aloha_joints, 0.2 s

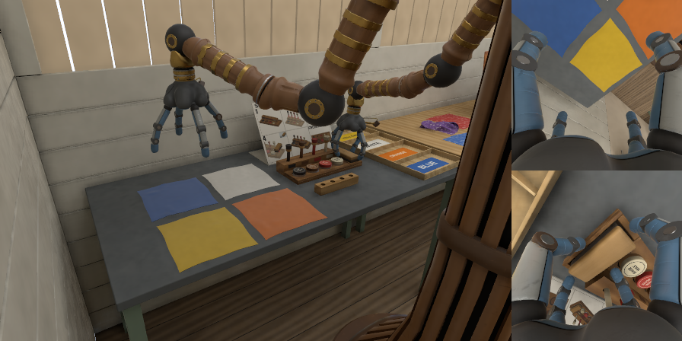R joints 1 22 7 56 3 -77 -99, 678 -269 54, 0 9 -100, -1 100 9, 74, tips 0 -40 179, 82 0 179, 0 54 182, -83 0 179. L joints 25 16 7 99 -2 -114 57, 558 526 298, 0 0 -100, 0 -100 0, 195, tips 0 110 179, 110 0 179, 0 -110 179, -110 0 179. Torso joints 693. Base. Camera -364 844 640, 78 -46 -42, -51 -86 -1
[0.438, 0.272, 0.125, 1.727, -0.035, -1.995, 0.997, 1.00, 0.000, 0.110, 0.179, 0.110, 0.000, 0.179, 0.000, -0.110, 0.179, -0.110, 0.000, 0.179, 0.018, 0.376, 0.121, 0.973, 0.045, -1.351, -1.725, 0.38, 0.000, -0.040, 0.179, 0.082, 0.000, 0.179, 0.000, 0.054, 0.182, -0.083, 0.000, 0.179, 0.693, 0.000, 0.000, 0.000]

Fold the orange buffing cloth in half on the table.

[0.438, 0.271, 0.125, 1.728, -0.035, -1.996, 0.997, 1.00, 0.000, 0.110, 0.179, 0.110, 0.000, 0.179, 0.000, -0.110, 0.179, -0.110, 0.000, 0.179, 0.017, 0.354, 0.119, 1.041, 0.048, -1.400, -1.723, 0.39, 0.000, -0.040, 0.179, 0.082, 0.000, 0.179, 0.000, 0.056, 0.181, -0.083, 0.000, 0.179, 0.693, 0.000, 0.000, 0.000]
